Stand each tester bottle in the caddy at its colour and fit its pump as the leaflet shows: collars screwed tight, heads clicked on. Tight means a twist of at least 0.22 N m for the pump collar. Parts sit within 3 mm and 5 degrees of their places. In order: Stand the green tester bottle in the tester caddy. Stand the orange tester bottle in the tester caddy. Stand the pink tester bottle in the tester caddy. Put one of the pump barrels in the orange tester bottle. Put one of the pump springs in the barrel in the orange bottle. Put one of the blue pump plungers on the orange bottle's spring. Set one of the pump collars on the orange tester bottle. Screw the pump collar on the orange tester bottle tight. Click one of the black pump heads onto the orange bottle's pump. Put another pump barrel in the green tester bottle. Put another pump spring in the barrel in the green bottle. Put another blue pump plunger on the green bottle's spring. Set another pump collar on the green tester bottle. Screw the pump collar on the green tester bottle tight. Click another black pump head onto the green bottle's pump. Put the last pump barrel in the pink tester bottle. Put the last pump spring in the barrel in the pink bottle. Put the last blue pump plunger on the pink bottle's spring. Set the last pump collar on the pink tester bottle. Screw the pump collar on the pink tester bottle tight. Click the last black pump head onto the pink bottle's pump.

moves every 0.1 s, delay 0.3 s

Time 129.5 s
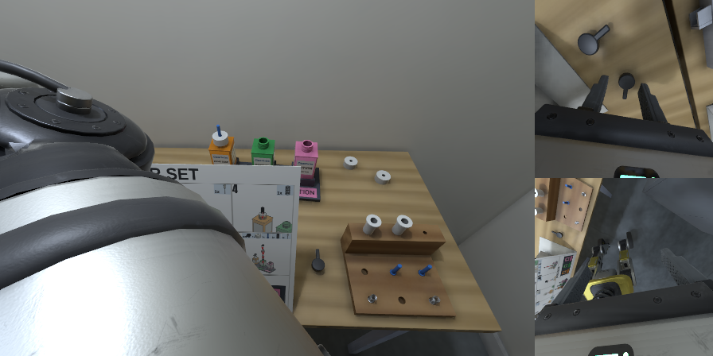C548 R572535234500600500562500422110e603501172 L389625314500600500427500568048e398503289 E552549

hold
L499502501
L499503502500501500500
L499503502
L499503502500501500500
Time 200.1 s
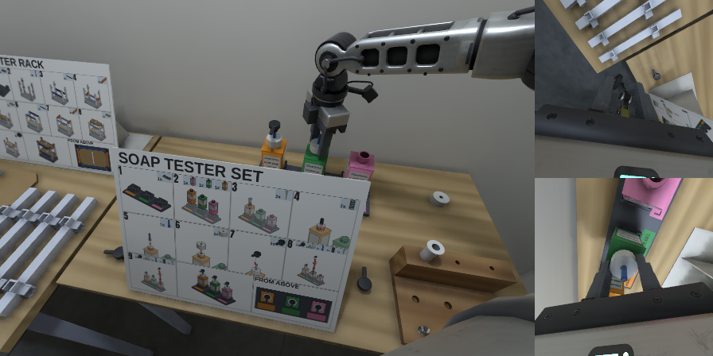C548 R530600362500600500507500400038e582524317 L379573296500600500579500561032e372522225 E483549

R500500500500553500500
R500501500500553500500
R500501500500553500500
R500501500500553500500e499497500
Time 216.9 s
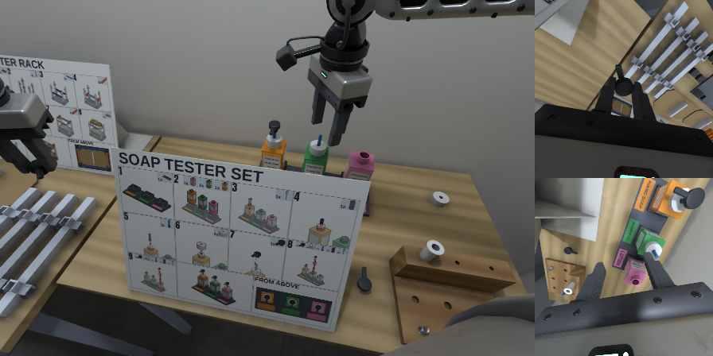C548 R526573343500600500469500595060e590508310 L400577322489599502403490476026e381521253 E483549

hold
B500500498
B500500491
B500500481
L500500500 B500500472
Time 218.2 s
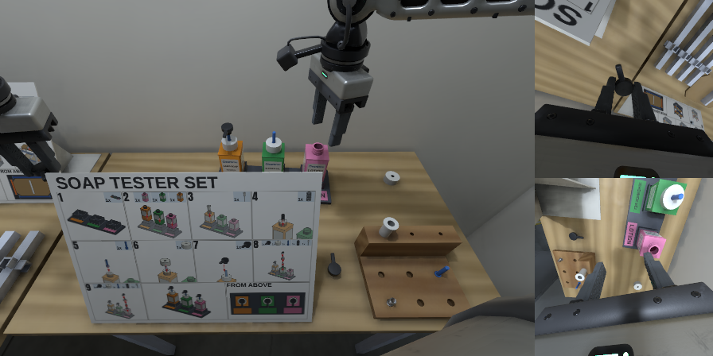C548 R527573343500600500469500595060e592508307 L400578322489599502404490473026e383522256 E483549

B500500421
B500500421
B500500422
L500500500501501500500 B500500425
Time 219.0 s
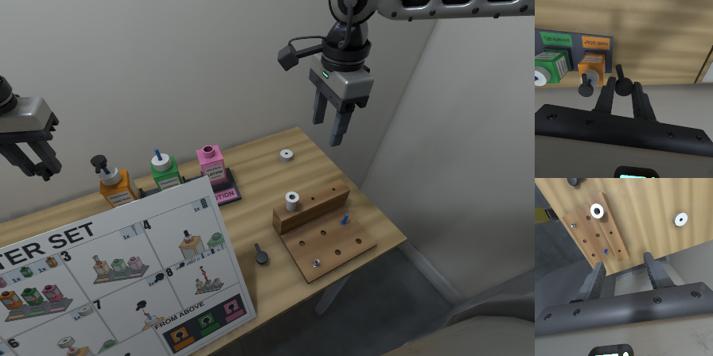C548 R527573343499600500469500595060e592508307 L400578322489599503404490474026e382522256 E483549

B500500453
B500500461
B500500470
R499500500 L499500499 B500500480
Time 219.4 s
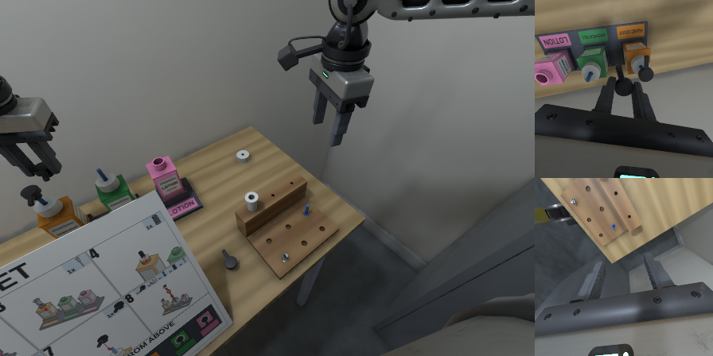C548 R527573343499600500469500595060e591508308 L400578322489599502404490474026e382522255 E483549

B500500489
L499500499
R499500500
hold
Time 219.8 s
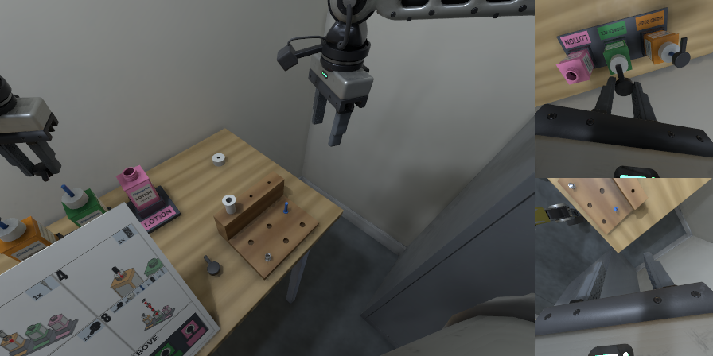C548 R526573343499600500469500595060e590508309 L400578322489599502404490474026e381522253 E483549

hold
hold
L500507499
L500514499499500501500
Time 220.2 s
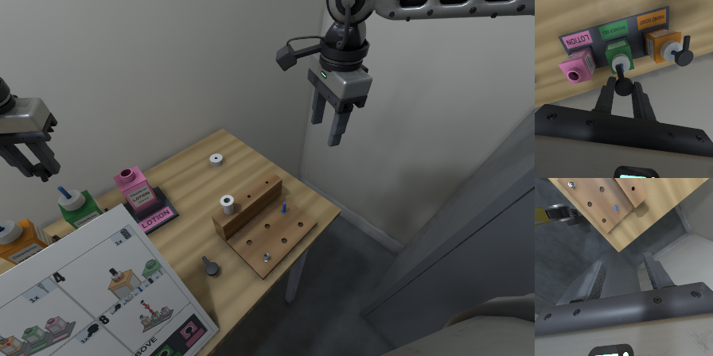C548 R526573343500600500469500595060e589508310 L400578322489599502404490474026e381522253 E483549

L500515500
L501512501
L500507500
hold
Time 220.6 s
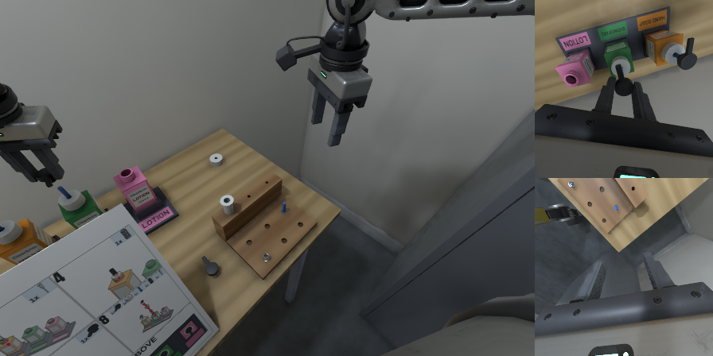C548 R526573343500600500469500595060e590508310 L400583322488599502404489474026e382524253 E483549

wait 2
L500501500
L500502499
L499503499501499500500
L499503500
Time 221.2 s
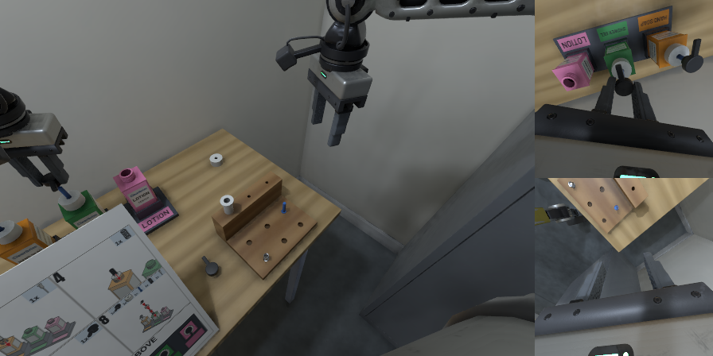C548 R526573343500600500469500595060e589508310 L400585322488599502404489474026e382524254 E483549

L500503500
L500503499500500499500
L500503499
L500503500
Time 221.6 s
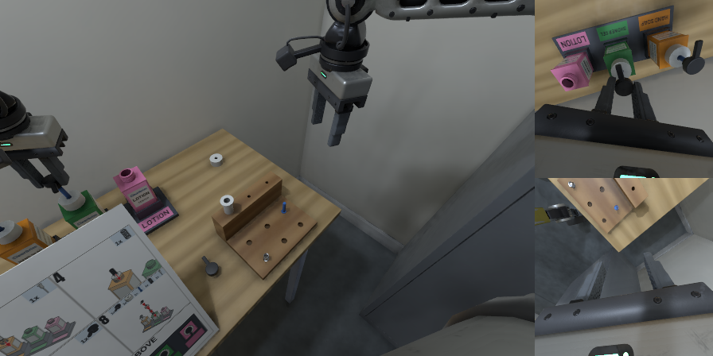C548 R526573343500600500469500595060e590508310 L400586322488599502404489473026e381525253 E483549

L501503500
L501504500
L500505500
L500506499
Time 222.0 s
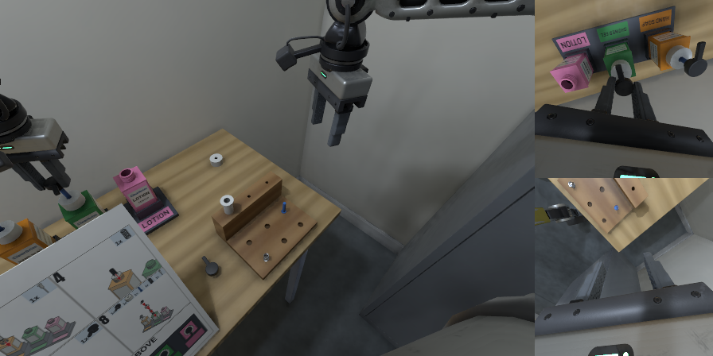C548 R526573343500600500469500595060e590508310 L400587322489599503404490473026e381526253 E483549

L500507499
L499508499
L499509498
L499510498
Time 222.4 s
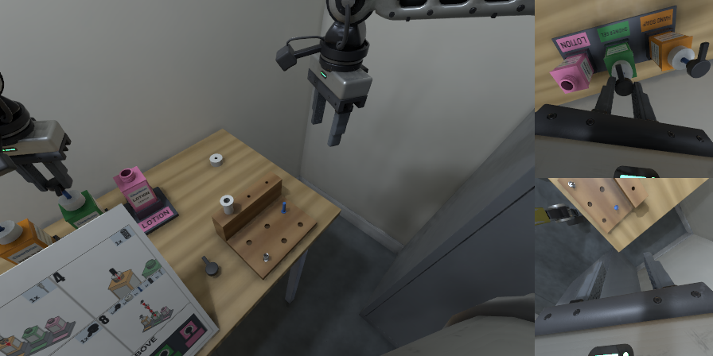C548 R526573343500600500469500595060e589508310 L400588322489599503404490473026e381526253 E483549

L500510499
L500510498
L499511498
L499501500499500500500
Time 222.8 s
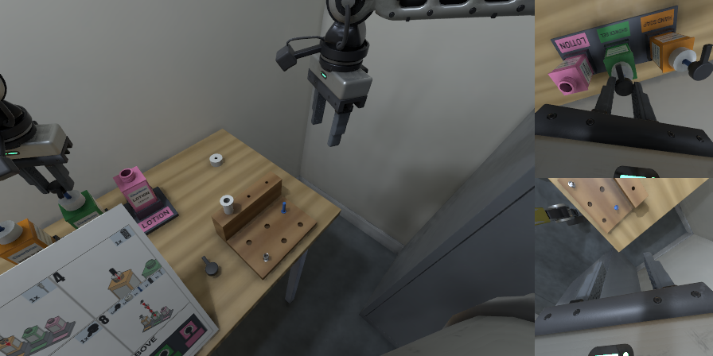C548 R526573343500600500469500595060e589508310 L400590322489599503404490473026e381527253 E483549

hold
hold
L500501499
hold
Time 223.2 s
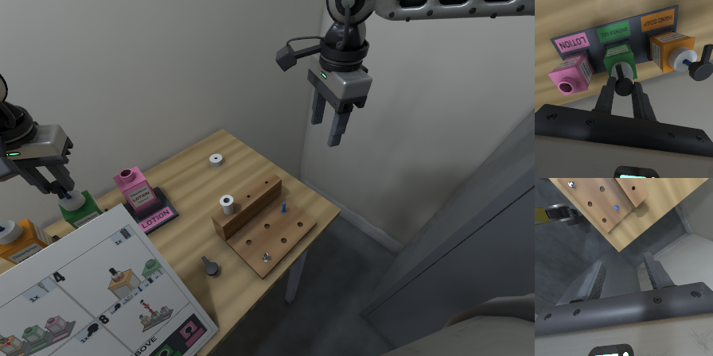C548 R526573343500600500469500595060e589508310 L400589322488599503404490473026e381527253 E483549

hold
L500501499499500500522
hold
hold
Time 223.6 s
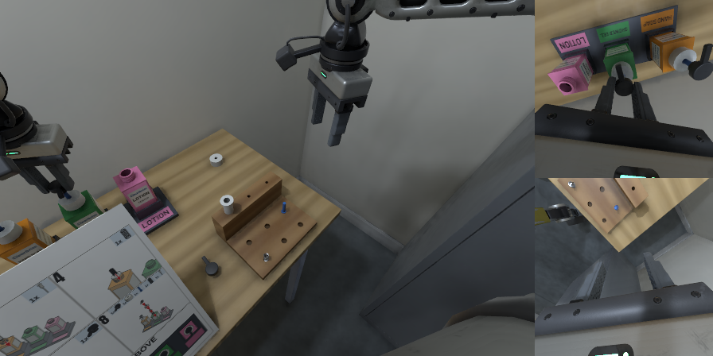C548 R526573343500600500469500595060e589508310 L400589322488599503404490473026e381527253 E483549

hold
hold
hold
L500499500500500499500
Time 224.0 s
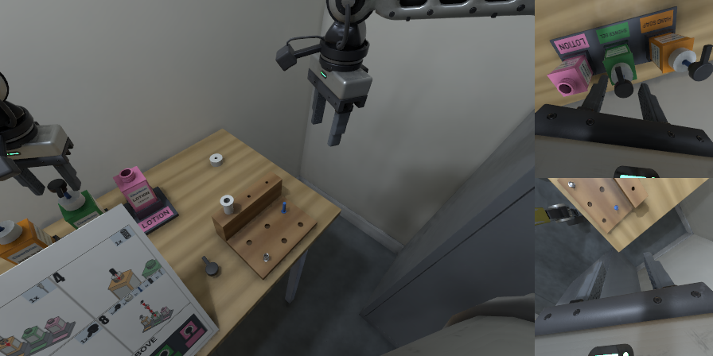C548 R526573343500600500469500595060e589508310 L400590321488599502404489473048e381527253 E483549

L500497500500500498500
L500496500500500497500
L501496500499500496500
L501496499499500496500
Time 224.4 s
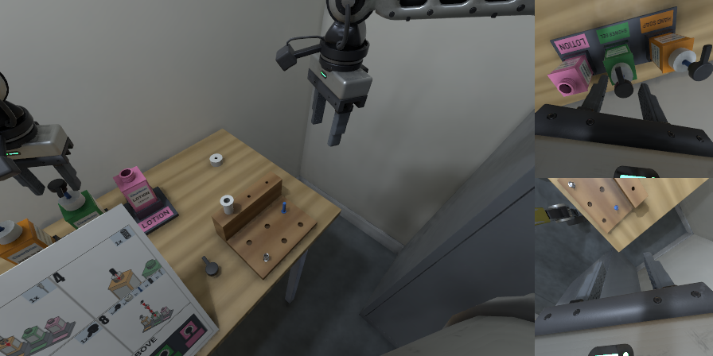C548 R526573343500600500469500595060e589508310 L400589321489599502404490473048e381527253 E483549

L501496499499500496500
L501496500500500496500
L501496500500500496500
L501496500499500497500
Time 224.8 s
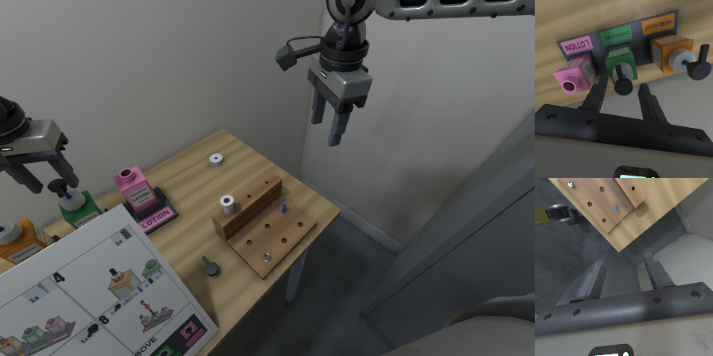C548 R526573343500600500469500595060e589508310 L400588321495600501404496473048e380526252 E483549

L499496501
L498497502
L498497502
L499497502
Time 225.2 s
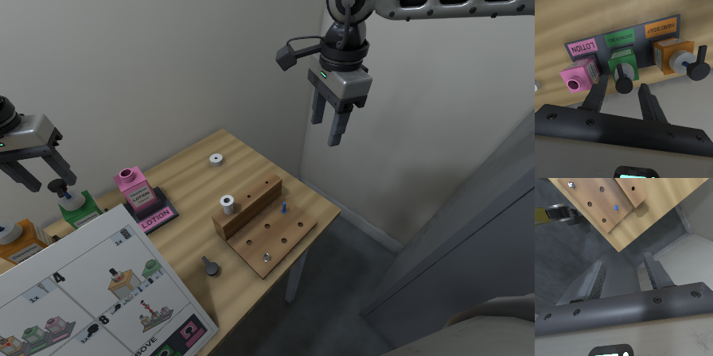C548 R526573343500600500469500595060e590508310 L401586321500600500404500473048e380526252 E483549

hold
hold
L500501500500500500460
hold
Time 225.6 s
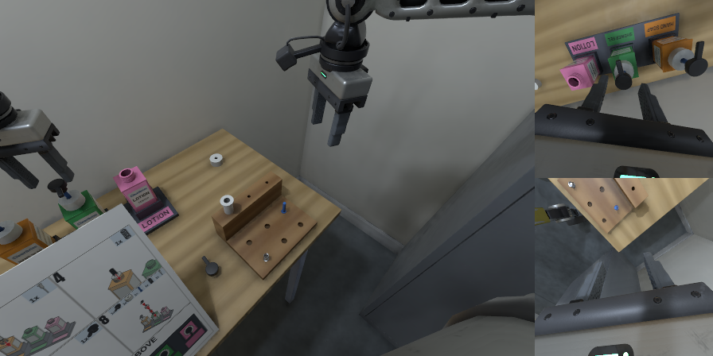C548 R526573343500600500469500595060e589508310 L400584322500600500404500473048e381526252 E483549

hold
hold
hold
L500501500
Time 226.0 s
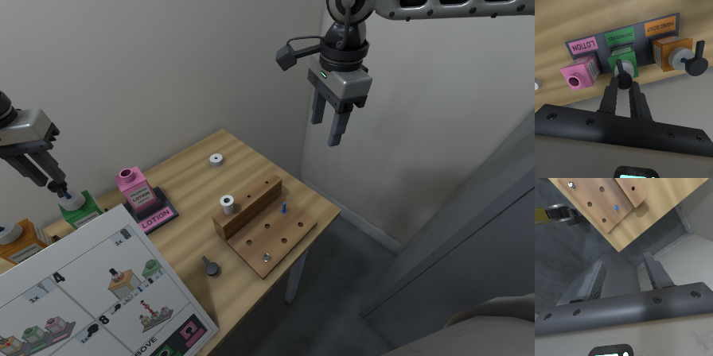C548 R526573343500600500469500595060e589508310 L400585322500600500404500473007e381526252 E483549

L500502500
L499503500
L500504500
L500504500
L500503499
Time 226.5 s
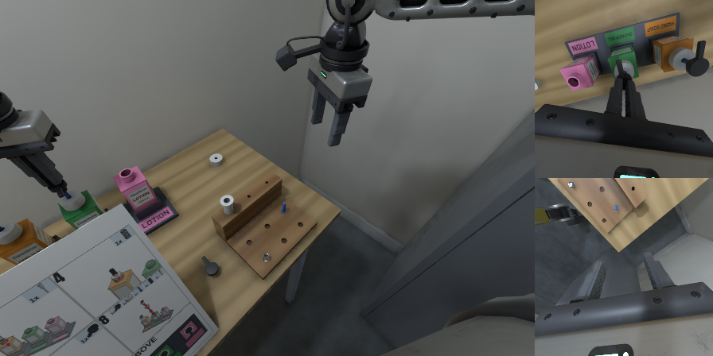C548 R526573343500600500469500595060e589508310 L400585322500600500404500473007e381526252 E483549

L500504499
L500505499
L500506500
L500507500
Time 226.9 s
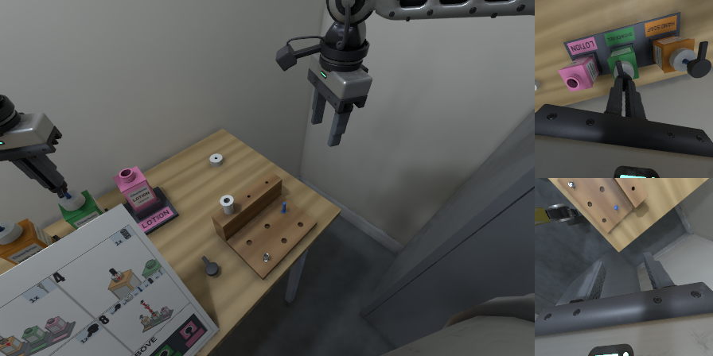C548 R526573343500600500469500595060e589508310 L400586322500600501404500473007e380527252 E483549

L500509499
L500510499
L499501500500500500500
hold
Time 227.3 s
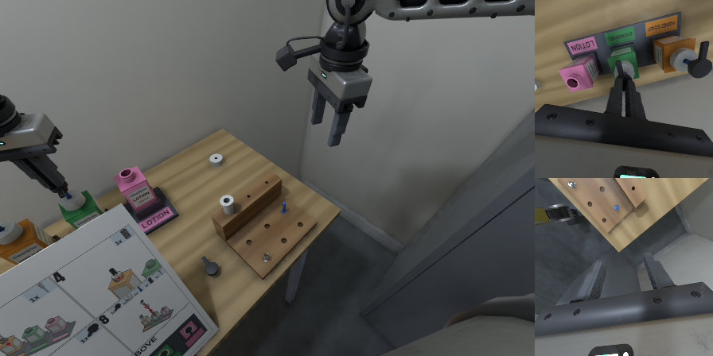C548 R526573343500600500469500595060e589508310 L400586322500600501404500473007e380527252 E483549

hold
hold
hold
hold
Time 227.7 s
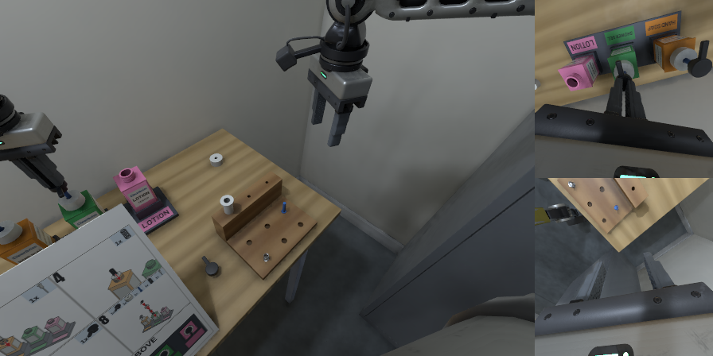C548 R526573343500600500469500595060e589508310 L400586322500600501404500473007e380527252 E483549

L502491499499500500500
L506481499
L519479501
L532483501
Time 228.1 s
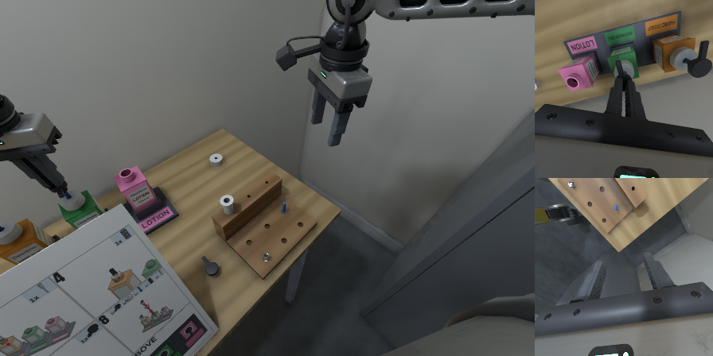C548 R526573343500600500469500595060e590508310 L400585322500600500404500473007e381526252 E483549

L542491501
L548500501500499499540
L550506501499499499540
L550508501499500500539
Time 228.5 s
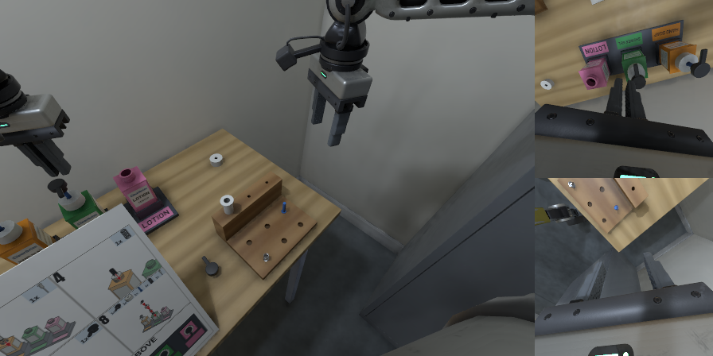C548 R526573343500600500469500595060e589508310 L413578322500600501404500473007e383523256 E483549

L550510501
L549512501e521500522
L549513501e524501523
L549512501
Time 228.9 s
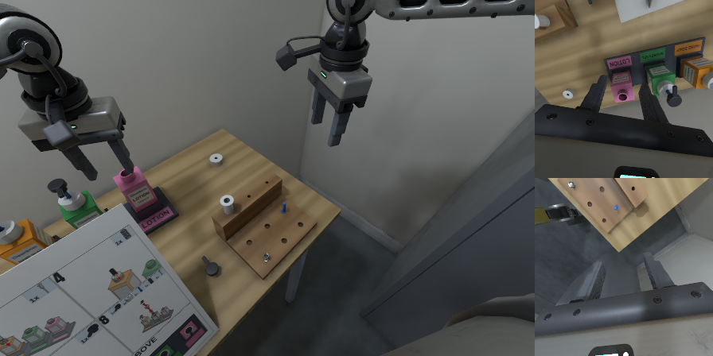C548 R526573343500600500469500595060e589508310 L435581323500600500404500472050e391525266 E483549

L549513501
L548515501
L545517502500500499500
L541519501
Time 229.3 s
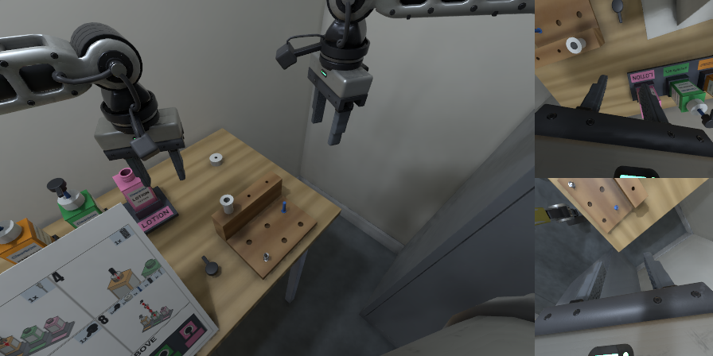C548 R526573343500600500469500595060e589508310 L457586323500600499404500472050e403526276 E483549

L532520501
L523520501
L512516500
L503513500500500500500
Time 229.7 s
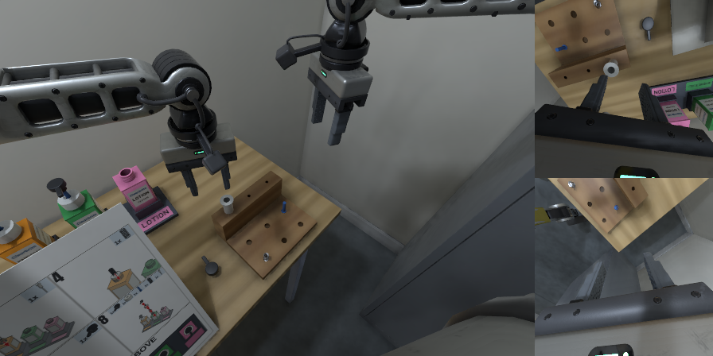C548 R526573343500600500469500595060e589508310 L475595324500600499404500472050e415530284 E483549

L500507500
L500502500
hold
hold
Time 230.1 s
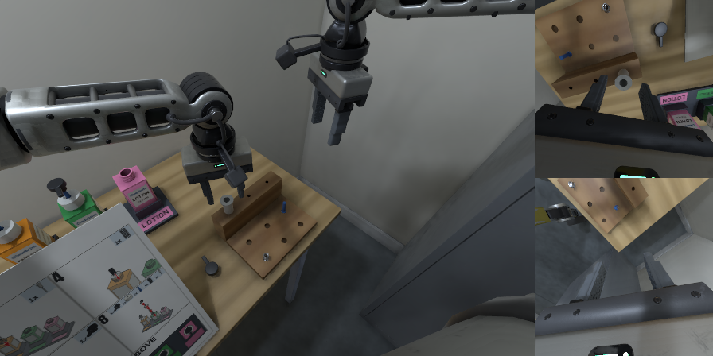C548 R526573343500600500469500595060e590508310 L478600324500600499404500472050e418533285 E483549

L500501500
L500502501
L499503501
L499504501
L500504501501500500500
L500504501
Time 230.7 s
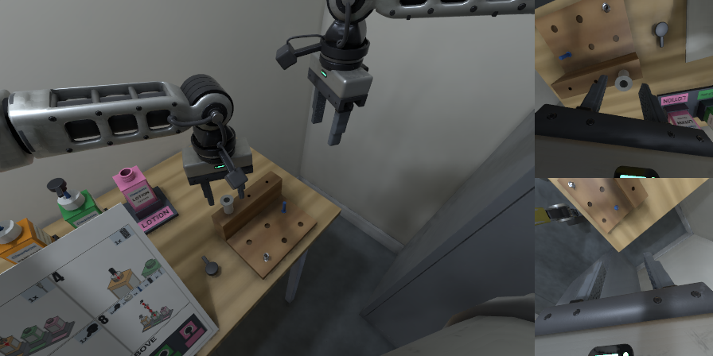C548 R526573343500600500469500595060e589508310 L478601324500600499404500472050e419534285 E483549

L500503501
L500503501
hold
L500501500
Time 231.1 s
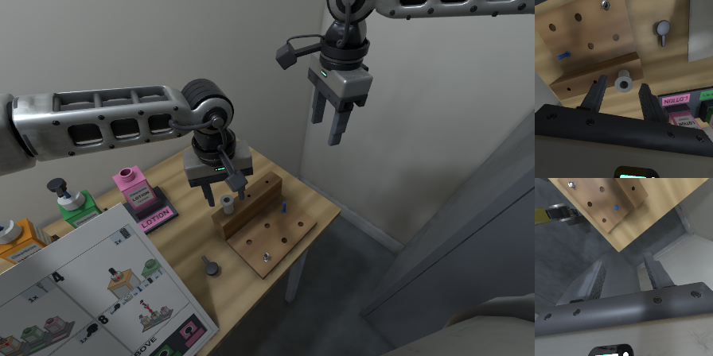C548 R526573343500600500469500595060e589508310 L478603324500600500404500472050e419535285 E483549

L500501500500500500460
L500501500500500500460
L500500500500500500470
hold
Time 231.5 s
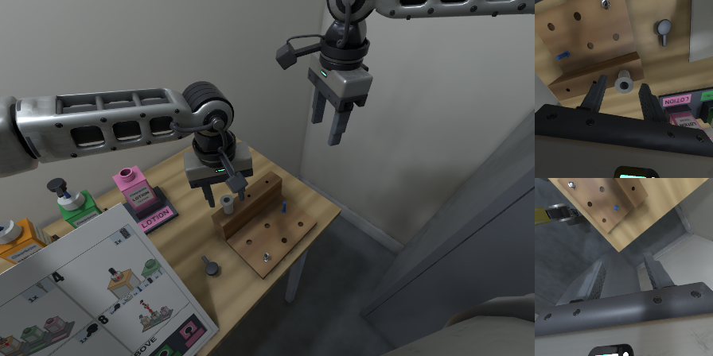C548 R526573343500600500469500595060e589508310 L478603325500600500404500472046e419535285 E483549

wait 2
L500489500
L500477500
L500466501
L499459500
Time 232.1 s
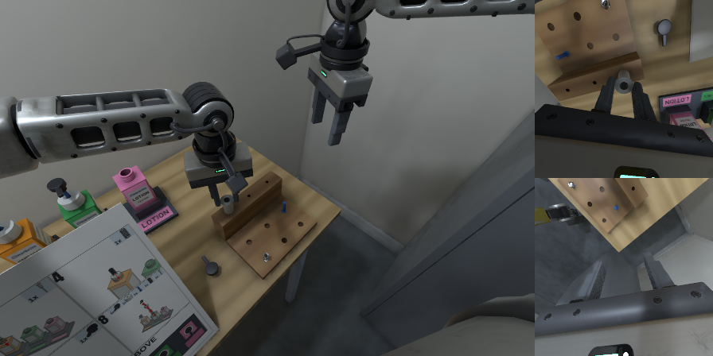C548 R526573343500600500469500595060e590508310 L478603325500600500404500472027e419534285 E483549

L496460501
L490465502
L477470506
L465474509
